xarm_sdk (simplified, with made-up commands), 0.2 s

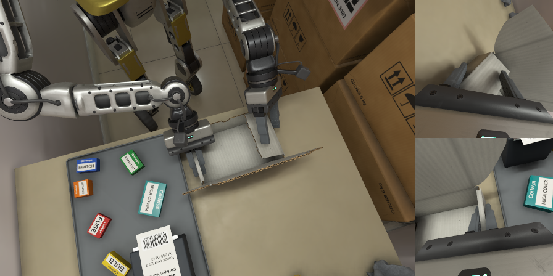R 532 -205 40, 69 -30 -65, -40 -92 0, 9. L 583 -10 82, 70 -30 -64, 15 -82 55, 74. Base. Camera 607 -250 642, -20 19 -96, 67 74 1
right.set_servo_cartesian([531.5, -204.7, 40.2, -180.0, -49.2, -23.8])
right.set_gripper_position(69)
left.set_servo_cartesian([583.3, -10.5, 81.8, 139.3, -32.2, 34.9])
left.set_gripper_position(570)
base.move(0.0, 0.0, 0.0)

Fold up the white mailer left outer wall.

right.set_servo_cartesian([531.6, -205.0, 39.3, -180.0, -50.0, -23.5])
right.set_gripper_position(56)
left.set_servo_cartesian([584.3, -14.2, 77.5, 144.7, -37.8, 25.7])
left.set_gripper_position(539)
base.move(-0.1, 0.0, 0.0)
